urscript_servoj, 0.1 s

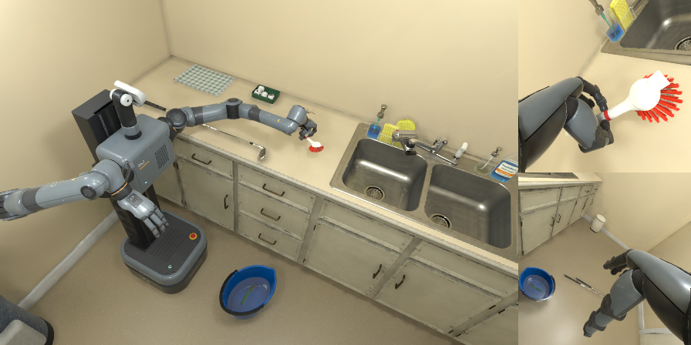R joints 91 132 -55 129 -65 77 -151, 365 -277 1136, 2 3 -100, 100 -4 2, 96, tips 17 -13 122, 29 106 123, 6 107 125, -18 107 121. L joints 60 70 -42 75 45 -101 76, 635 535 1003, -8 3 -100, -34 -94 0, 6, tips 17 -29 107, 25 -58 109, 6 -45 65, -13 -42 58. Torso joints 547. Camera 937 -664 2076, -28 61 -75, 89 46 5
servoj([1.5895, 2.3036, -0.9536, 2.2507, -1.1409, 1.3393, -2.6315]) # right
rq_move(0) # right
set_thumb([0.017, -0.013, 0.122]) # right
set_index([0.029, 0.106, 0.123]) # right
set_middle([0.006, 0.107, 0.125]) # right
set_ring([-0.018, 0.107, 0.121]) # right
servoj([1.0449, 1.2170, -0.7333, 1.3116, 0.7890, -1.7707, 1.3314]) # left
rq_move(240) # left
set_thumb([0.017, -0.029, 0.107]) # left
set_index([0.025, -0.058, 0.109]) # left
set_middle([0.006, -0.045, 0.065]) # left
set_ring([-0.013, -0.042, 0.058]) # left
set_torso([0.547])

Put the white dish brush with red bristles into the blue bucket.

servoj([1.5898, 2.3077, -0.9577, 2.2539, -1.1402, 1.3351, -2.6333]) # right
set_index([0.029, 0.106, 0.124]) # right
servoj([1.1041, 1.1339, -0.7772, 1.3106, 0.7923, -1.7861, 1.3066]) # left
rq_move(255) # left
set_thumb([0.018, -0.032, 0.106]) # left
set_index([0.025, -0.054, 0.107]) # left
set_ring([-0.013, -0.041, 0.059]) # left
set_torso([0.548])
